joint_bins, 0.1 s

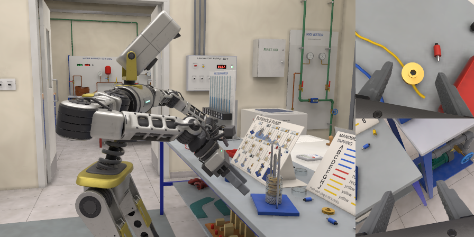R joints 73 91 -83 128 48 -48 -126, 453 -360 187, 72 1 -69, 1 -100 0, 65. L joints 80 78 -121 55 -123 24 75, 411 770 56, 39 60 -69, 84 -54 0, 66. Torso joints 405. Base. Camera 382 -1194 476, -12 98 -13, 99 13 1

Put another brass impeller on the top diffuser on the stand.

128 128 128 128 128 128 128 151 124 124 127 120 138 122 121 153 128 128 128 128
